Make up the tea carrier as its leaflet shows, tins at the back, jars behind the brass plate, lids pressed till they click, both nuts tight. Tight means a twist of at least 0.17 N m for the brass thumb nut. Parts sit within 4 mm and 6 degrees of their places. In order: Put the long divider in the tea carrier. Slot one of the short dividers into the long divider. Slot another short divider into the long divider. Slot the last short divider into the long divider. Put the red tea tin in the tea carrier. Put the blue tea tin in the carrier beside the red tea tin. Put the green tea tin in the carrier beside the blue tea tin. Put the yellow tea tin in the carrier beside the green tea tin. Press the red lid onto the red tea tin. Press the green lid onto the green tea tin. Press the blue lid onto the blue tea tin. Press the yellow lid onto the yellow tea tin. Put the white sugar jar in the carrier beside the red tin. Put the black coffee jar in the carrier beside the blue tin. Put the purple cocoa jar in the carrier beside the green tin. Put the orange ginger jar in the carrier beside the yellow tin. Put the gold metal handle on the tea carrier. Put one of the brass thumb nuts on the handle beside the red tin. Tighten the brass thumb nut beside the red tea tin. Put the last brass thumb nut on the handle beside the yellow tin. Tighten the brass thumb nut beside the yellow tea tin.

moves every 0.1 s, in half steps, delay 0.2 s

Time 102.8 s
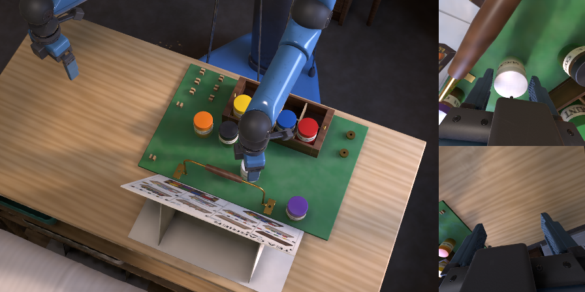C565 R396849471500600500424500564094e443808532 L519890418500600500487500599061e554816488

L500500500
hold
hold
hold
hold
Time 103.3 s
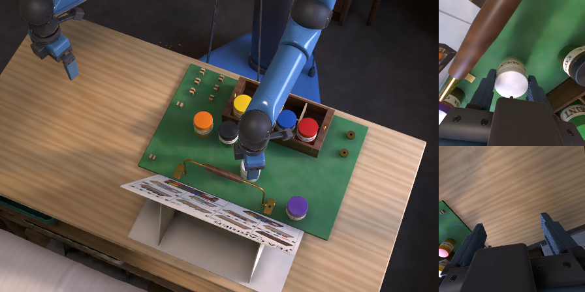C565 R396849471500600500424500564094e443808532 L519890418500600500487500599052e554816488

hold
L500482500
L501460502
L505434505
L511418511499496498500
L525416522499492498500
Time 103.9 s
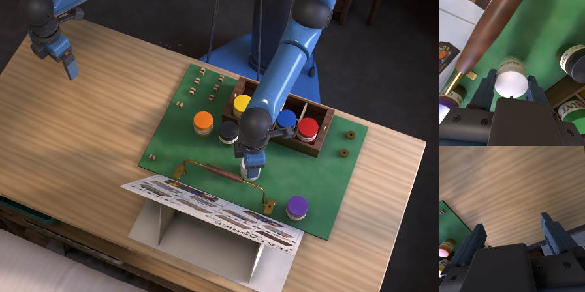C565 R396849471500600500424500564094e443808532 L519886418500600500487500599051e554817489

L541422536500490500500
L557442549500486500500
L568464558502484499500
L574482565502482499500
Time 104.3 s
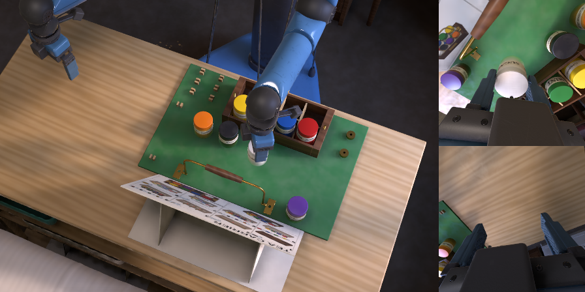C565 R395849471500600500424500564094e443808532 L524868423500600499482501598051e558820495

L576494566500480500500
L576498566500480500500
L575500568502482499500
L574500567502482499500
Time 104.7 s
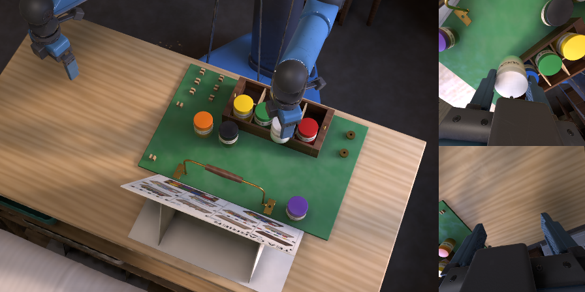C565 R396849471500600500424500564094e443808532 L540863436500600499469501595051e566824510

L571500563500482500500
L561504554499484498500
L549510542501488498500
L530530525502492499500
